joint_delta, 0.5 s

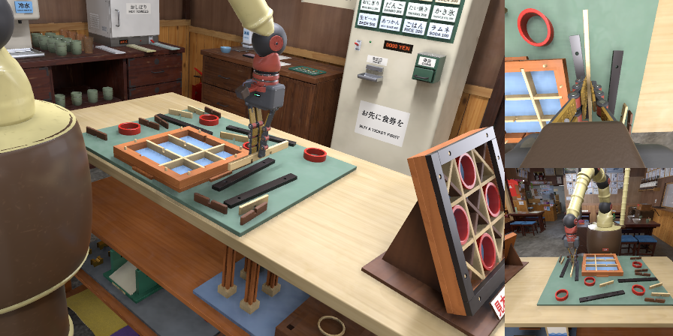R joints 27 22 39 81 0 37 -27, 562 -264 88, 1 0 -100, 0 -100 0, 7. Torso joints 282. Base. Camera -249 -889 507, 71 56 -42, 65 -76 8

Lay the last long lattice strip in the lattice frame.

R411397543620501443588493 B500500500
